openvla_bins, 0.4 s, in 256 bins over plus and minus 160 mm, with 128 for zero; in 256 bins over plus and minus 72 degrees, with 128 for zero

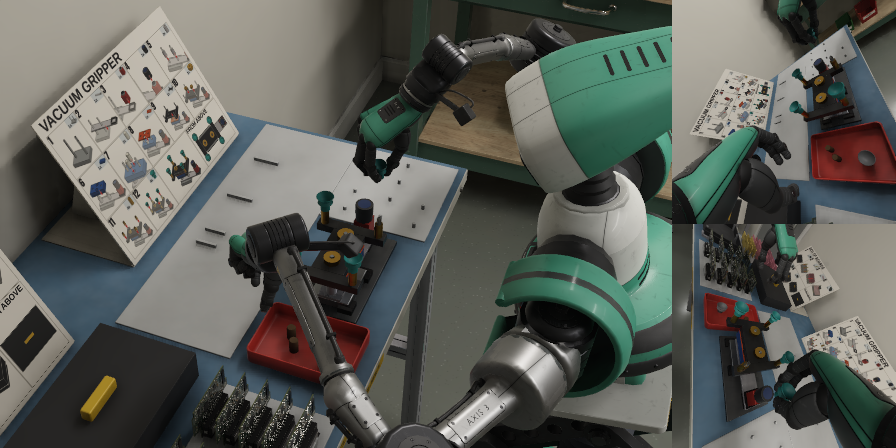R 75 -88 1603, -4 67 74, -92 26 -30, 4, tips 16 37 123, 23 57 125, 6 56 124, -10 43 56, -22 42 51. L -105 97 1395, -16 76 63, 15 65 -74, 35, tips 15 -22 124, 24 -71 125, 6 -71 125, -10 -40 66, -22 -39 60. Base. Camera 1169, 0 -75 -66

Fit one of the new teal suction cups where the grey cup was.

128 163 97 128 127 128 0 128 128 128 128 128 128 128 128 128 128 128 128 128 128 128 128 128 128 128 128 128 92 128 128 128 128 128 128 128 128 128 128 128 128 128 128 128 128 128 128
